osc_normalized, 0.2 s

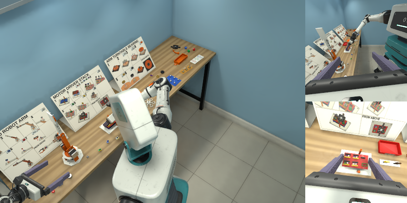R 490 -468 46, 53 -22 -82, -39 -92 0, 101. L 464 97 359, -20 -89 -41, -98 20 4, 128. Base. Camera -179 499 1403, 23 -65 -72, -96 -29 -4

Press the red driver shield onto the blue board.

[0.000, -0.002, -0.028, 0.000, 0.000, 0.000, -0.42, 0.000, 0.000, 0.000, 0.000, 0.000, 0.000, -1.00, 0.000, 0.000, 0.000]
